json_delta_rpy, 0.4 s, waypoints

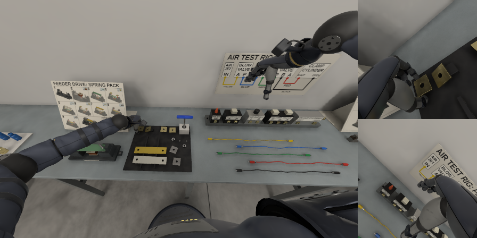R 468 -381 357, 0 0 -100, 100 0 0, 96, tips 15 -12 123, 21 106 124, 4 106 125, -13 107 122, -28 104 102. L 619 151 21, 4 -1 -100, -98 20 -4, 25, tips 15 -19 125, 15 -74 126, 7 -43 74, -10 -41 66, -21 -39 60. Base. Camera 127 -14 621, 65 -12 -75, -18 -98 0

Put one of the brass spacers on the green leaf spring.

{"right": {"position": {"x": -0.1, "y": 0.1, "z": 0.1}, "thumb": {"thumb_x": 0.0, "thumb_y": 0.1, "thumb_z": 0.0}}, "left": {"position": {"x": 0.0, "y": 0.0, "z": 0.2}, "grip": 0.06, "thumb": {"thumb_x": 0.5, "thumb_y": -9.7, "thumb_z": -1.3}, "index": {"index_x": 1.3, "index_y": 11.0, "index_z": -1.1}, "middle": {"middle_x": 0.0, "middle_y": 0.0, "middle_z": -2.0}, "ring": {"ring_x": 0.0, "ring_y": 0.0, "ring_z": -2.0}, "little": {"little_x": 0.0, "little_y": 0.0, "little_z": -2.0}}}
